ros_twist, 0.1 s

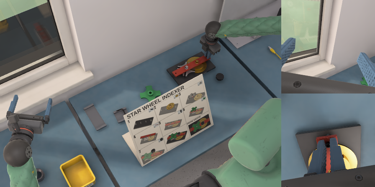R 774 -407 54, 1 0 -100, -100 -8 -1, 9. L 661 534 537, 82 -57 -7, -57 -81 -10, 110. Base. Camera -133 554 1647, 47 -27 -84, -52 -85 -1

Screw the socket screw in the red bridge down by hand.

right_twist: {linear: {x: 0.000, y: 0.000, z: 0.000}, angular: {x: 0.04, y: -0.02, z: -2.11}}
right_gripper: {position: 0.000}
left_twist: {linear: {x: 0.000, y: 0.000, z: 0.000}, angular: {x: 0.00, y: 0.00, z: 0.00}}
left_gripper: {position: 0.110}
cmd_vel: {linear: {x: 0.000, y: 0.000}, angular: {z: 0.00}}
